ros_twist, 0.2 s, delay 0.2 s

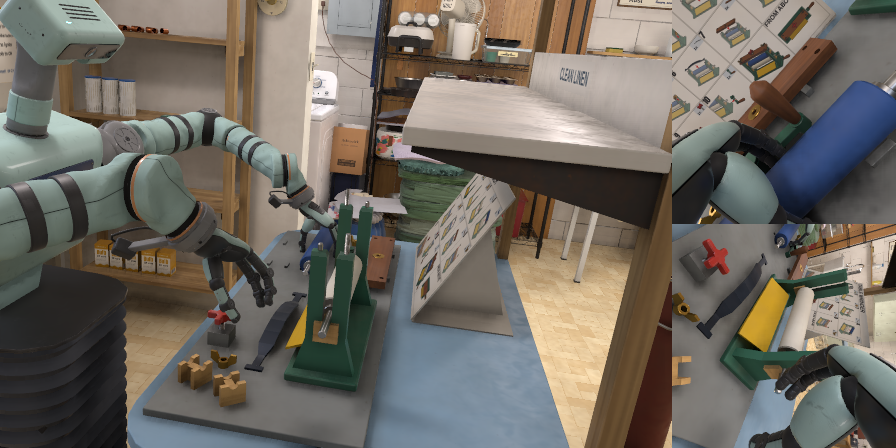R 548 -223 167, 48 -19 -86, 35 94 -1, 45, tips 13 10 104, 18 68 105, 3 68 105. L 537 366 33, 0 1 -100, -100 -1 0, 64, tips 13 -1 104, 18 -78 105, 3 -78 105. Base. Camera 745 -881 504, -13 94 -30, 98 16 8

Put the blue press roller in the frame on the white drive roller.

right_twist: {linear: {x: 0.000, y: 0.000, z: 0.000}, angular: {x: 0.00, y: 0.00, z: 0.00}}
right_gripper: {position: 0.045}
right_thumb: {thumb_x: 0.000, thumb_y: 0.000, thumb_z: 0.000}
right_index: {index_x: 0.000, index_y: 0.000, index_z: 0.000}
right_middle: {middle_x: 0.000, middle_y: 0.000, middle_z: 0.000}
left_twist: {linear: {x: 0.000, y: 0.000, z: 0.000}, angular: {x: 0.00, y: 0.00, z: 0.00}}
left_gripper: {position: 0.051}
left_thumb: {thumb_x: 0.000, thumb_y: -0.010, thumb_z: 0.000}
left_index: {index_x: 0.000, index_y: 0.010, index_z: 0.000}
left_middle: {middle_x: 0.000, middle_y: 0.010, middle_z: 0.000}
cmd_vel: {linear: {x: 0.000, y: 0.000}, angular: {z: 0.00}}
